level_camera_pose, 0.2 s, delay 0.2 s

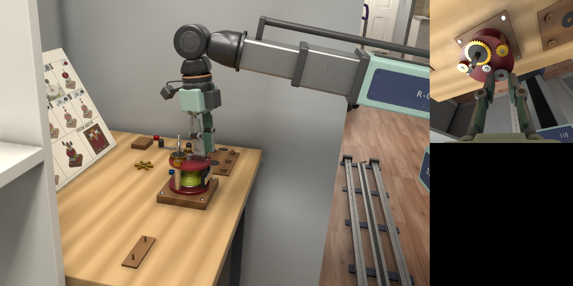R -8 353 874, 13 99 -10, 59 0 81, 23. Base. Camera 466, 2 36 93, 100 -4 0
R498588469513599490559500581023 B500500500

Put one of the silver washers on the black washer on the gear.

R495580468513599490559500581021
